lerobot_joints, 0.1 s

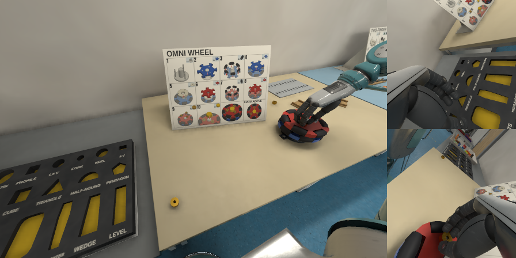R joints 82 101 -62 87 133 -92 -83, 365 -521 89, 1 3 -100, 30 95 3, 14, tips 15 33 124, 23 61 124, 7 63 125. L joints -28 79 83 130 111 -88 1, 362 361 173, 0 0 -100, -82 58 0, 31, tips 15 -24 125, 24 -70 126, 6 -70 125. Torso joints 178. Base. Head -23 44. Camera 202 -31 383, 66 -27 -70, -38 -92 0
{"right_j1.pos": 81.6, "right_j2.pos": 101.3, "right_j3.pos": -61.6, "right_j4.pos": 87.1, "right_j5.pos": 132.6, "right_j6.pos": -92.0, "right_j7.pos": -82.6, "right_grip.pos": 14, "right_thumb_x.pos": 15.2, "right_thumb_y.pos": 33.2, "right_thumb_z.pos": 123.7, "right_index_x.pos": 23.4, "right_index_y.pos": 61.4, "right_index_z.pos": 124.2, "right_middle_x.pos": 6.8, "right_middle_y.pos": 62.6, "right_middle_z.pos": 124.7, "left_j1.pos": -28.1, "left_j2.pos": 78.7, "left_j3.pos": 82.9, "left_j4.pos": 129.9, "left_j5.pos": 110.7, "left_j6.pos": -88.3, "left_j7.pos": 0.6, "left_grip.pos": 33, "left_thumb_x.pos": 15.0, "left_thumb_y.pos": -23.7, "left_thumb_z.pos": 124.8, "left_index_x.pos": 24.3, "left_index_y.pos": -69.9, "left_index_z.pos": 125.8, "left_middle_x.pos": 6.3, "left_middle_y.pos": -70.1, "left_middle_z.pos": 125.0, "t1.pos": 177.5, "forward.pos": 0.0, "left.pos": 0.0, "turn_left.pos": 0.0, "pan.pos": -22.5, "tilt.pos": 44.3}

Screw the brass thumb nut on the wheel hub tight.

{"right_j1.pos": 81.8, "right_j2.pos": 112.9, "right_j3.pos": -66.0, "right_j4.pos": 100.1, "right_j5.pos": 132.2, "right_j6.pos": -70.3, "right_j7.pos": -61.1, "right_grip.pos": 0, "right_thumb_x.pos": 16.1, "right_thumb_y.pos": 44.5, "right_thumb_z.pos": 120.3, "right_index_x.pos": 22.9, "right_index_y.pos": 58.4, "right_index_z.pos": 123.3, "right_middle_x.pos": 6.1, "right_middle_y.pos": 55.9, "right_middle_z.pos": 122.5, "left_j1.pos": -27.9, "left_j2.pos": 78.9, "left_j3.pos": 83.1, "left_j4.pos": 129.9, "left_j5.pos": 110.9, "left_j6.pos": -88.4, "left_j7.pos": 0.8, "left_grip.pos": 33, "left_thumb_x.pos": 14.9, "left_thumb_y.pos": -23.8, "left_thumb_z.pos": 124.8, "left_index_x.pos": 24.3, "left_index_y.pos": -70.0, "left_index_z.pos": 125.7, "left_middle_x.pos": 6.2, "left_middle_y.pos": -69.2, "left_middle_z.pos": 124.9, "t1.pos": 176.2, "forward.pos": 0.1, "left.pos": 0.0, "turn_left.pos": 0.0, "pan.pos": -22.4, "tilt.pos": 44.3}
